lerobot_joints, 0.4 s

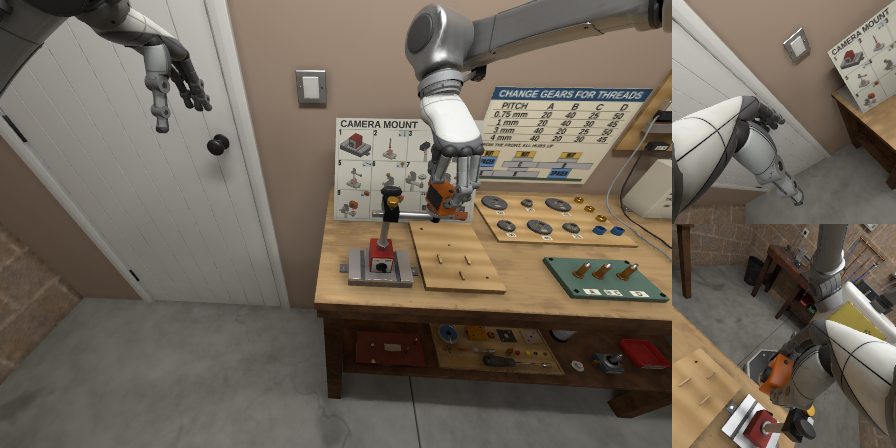R joints 125 48 -125 80 -30 106 22, 526 -163 251, 0 -1 -100, -98 -21 0, 50, tips 13 18 134, 25 84 135, 7 85 135, -11 44 65. L joints 74 69 -24 119 80 -109 58, 586 292 353, 0 0 -100, -100 0 0, 104, tips 9 10 133, 25 -112 135, 7 -113 135, -11 -113 131. Torso joints 647. Base. Camera 141 6 486, 77 4 -64, 5 -100 0
{"right_j1.pos": 125.4, "right_j2.pos": 48.0, "right_j3.pos": -125.4, "right_j4.pos": 80.1, "right_j5.pos": -30.0, "right_j6.pos": 106.3, "right_j7.pos": 22.0, "right_grip.pos": 48, "right_thumb_x.pos": 13.3, "right_thumb_y.pos": 18.3, "right_thumb_z.pos": 134.0, "right_index_x.pos": 25.3, "right_index_y.pos": 84.1, "right_index_z.pos": 135.5, "right_middle_x.pos": 6.8, "right_middle_y.pos": 84.9, "right_middle_z.pos": 135.1, "right_ring_x.pos": -10.8, "right_ring_y.pos": 43.6, "right_ring_z.pos": 64.9, "left_j1.pos": 74.3, "left_j2.pos": 68.5, "left_j3.pos": -24.1, "left_j4.pos": 119.0, "left_j5.pos": 79.7, "left_j6.pos": -109.4, "left_j7.pos": 58.4, "left_grip.pos": 100, "left_thumb_x.pos": 8.8, "left_thumb_y.pos": 9.9, "left_thumb_z.pos": 133.1, "left_index_x.pos": 24.9, "left_index_y.pos": -112.5, "left_index_z.pos": 134.8, "left_middle_x.pos": 6.5, "left_middle_y.pos": -112.6, "left_middle_z.pos": 135.3, "left_ring_x.pos": -11.4, "left_ring_y.pos": -113.2, "left_ring_z.pos": 131.3, "t1.pos": 647.2, "forward.pos": 0.0, "left.pos": 0.0, "turn_left.pos": 0.0}

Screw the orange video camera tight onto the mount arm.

{"right_j1.pos": 122.7, "right_j2.pos": 59.8, "right_j3.pos": -124.3, "right_j4.pos": 86.9, "right_j5.pos": -17.3, "right_j6.pos": 87.4, "right_j7.pos": 62.4, "right_grip.pos": 34, "right_thumb_x.pos": 14.2, "right_thumb_y.pos": 41.1, "right_thumb_z.pos": 129.1, "right_index_x.pos": 24.9, "right_index_y.pos": 71.3, "right_index_z.pos": 133.5, "right_middle_x.pos": 6.4, "right_middle_y.pos": 72.4, "right_middle_z.pos": 132.0, "right_ring_x.pos": -10.9, "right_ring_y.pos": 45.2, "right_ring_z.pos": 60.9, "left_j1.pos": 74.4, "left_j2.pos": 68.5, "left_j3.pos": -24.1, "left_j4.pos": 118.9, "left_j5.pos": 79.8, "left_j6.pos": -109.4, "left_j7.pos": 58.4, "left_grip.pos": 100, "left_thumb_x.pos": 8.8, "left_thumb_y.pos": 9.9, "left_thumb_z.pos": 133.1, "left_index_x.pos": 24.9, "left_index_y.pos": -112.5, "left_index_z.pos": 134.8, "left_middle_x.pos": 6.5, "left_middle_y.pos": -112.6, "left_middle_z.pos": 135.3, "left_ring_x.pos": -11.4, "left_ring_y.pos": -113.2, "left_ring_z.pos": 131.3, "t1.pos": 646.8, "forward.pos": 0.0, "left.pos": 0.0, "turn_left.pos": 0.0}
